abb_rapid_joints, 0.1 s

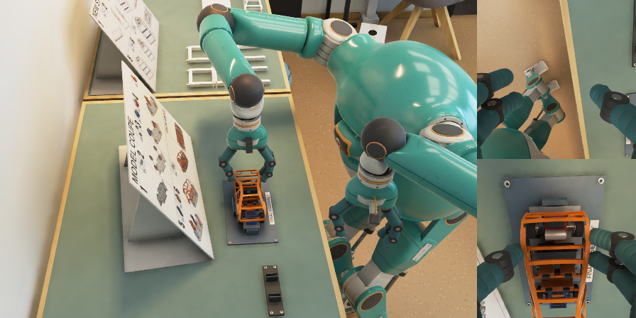R joints 127 46 -77 106 -75 86 104, 432 4 72, -1 5 -100, -96 28 2, 57, tips 0 -38 146, 12 36 147, -12 36 146. L joints 122 110 -62 128 -57 104 21, 334 327 171, -1 0 -100, 85 -53 0, 64, tips 0 39 146, 12 -46 147, -12 -38 147. Torso joints 375. Base. Camera 827 895 1002, -28 -68 -67, -93 38 1
T_ROB_R: MoveAbsJ [126.6,46.1,-76.8,106.0,-74.7,86.5,104.3], vmax, fine, tool0;
T_ROB_R: g_MoveTo 56.8;
T_ROB_R: Set_thumb [0.0,-37.9,145.5];
T_ROB_R: Set_index [11.5,35.8,146.7];
T_ROB_R: Set_middle [-11.5,36.1,146.4];
T_ROB_L: MoveAbsJ [121.6,110.0,-61.6,128.5,-56.9,104.3,20.6], vmax, fine, tool0;
T_ROB_L: g_MoveTo 64.1;
T_ROB_L: Set_thumb [0.0,39.2,145.7];
T_ROB_L: Set_index [11.5,-45.9,146.8];
T_ROB_L: Set_middle [-11.5,-38.1,146.7];
Set_torso [375.0];
Set_base [0.0,0.0,0.0];

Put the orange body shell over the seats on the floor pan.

T_ROB_R: MoveAbsJ [126.2,46.1,-77.0,106.2,-75.2,86.1,104.4], vmax, fine, tool0;
T_ROB_R: g_MoveTo 41.6;
T_ROB_R: Set_thumb [0.0,-32.5,144.9];
T_ROB_R: Set_index [11.5,32.6,146.8];
T_ROB_R: Set_middle [-11.5,32.1,146.5];
T_ROB_L: g_MoveTo 63.9;
T_ROB_L: Set_thumb [0.0,39.0,145.7];
T_ROB_L: Set_index [11.5,-46.3,146.7];
T_ROB_L: Set_middle [-11.5,-38.5,146.9];
Set_base [0.1,0.0,0.0];
